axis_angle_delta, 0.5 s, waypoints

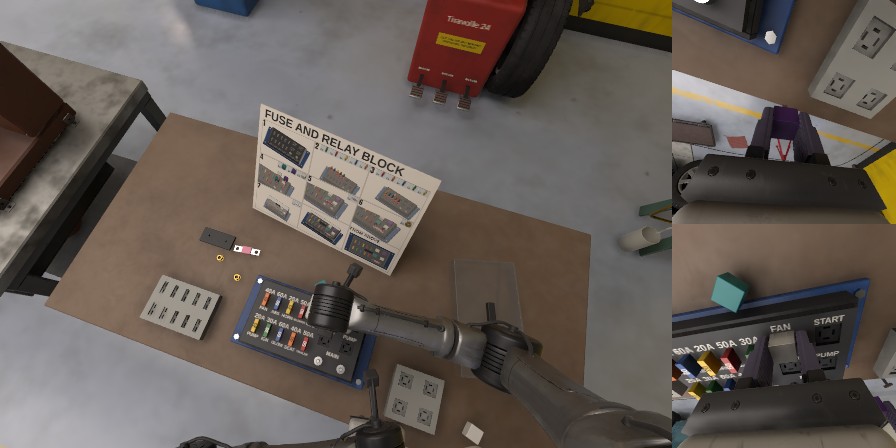R 280 -16 911, 0 0 -100, -50 -87 0, 31. L 53 -49 916, 0 0 -100, -33 -94 0, 27. Base. Head -11 69. Camera 215 -11 1660, 36 -7 -93, -20 -98 0

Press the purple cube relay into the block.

right position: 0.1 -0.4 1.8; rotation: -0.05 0.02 1.00 1.0; gripper: 3.5
left position: 0.0 0.0 0.0; gripper: 0.0
base: 0.0 0.0 0.0
head: -0.1 0.0
